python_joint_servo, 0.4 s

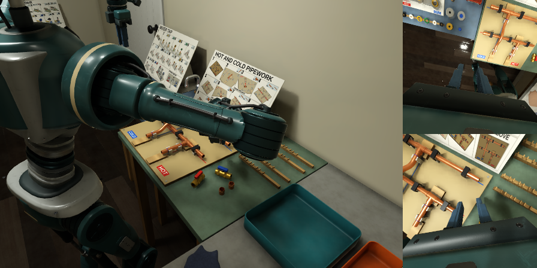R joints 58 81 -88 127 47 -45 41, 401 -297 100, 47 17 -87, 34 -94 0, 30. L joints 130 34 -117 99 -58 84 32, 444 151 363, 0 0 -100, -40 -92 0, 30. Torso joints 471. Base. Camera -301 -658 683, 70 43 -58, 53 -85 1
right.servo_j([1.015, 1.412, -1.531, 2.209, 0.828, -0.793, 0.710])
right.gripper.move(0.030)
left.servo_j([2.275, 0.594, -2.040, 1.729, -1.014, 1.464, 0.555])
left.gripper.move(0.030)
torso.move(0.471)
base.move(0.000, 0.000, 0.000)

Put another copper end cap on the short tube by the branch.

right.servo_j([0.860, 1.662, -1.632, 2.316, 0.316, -0.579, 1.167])
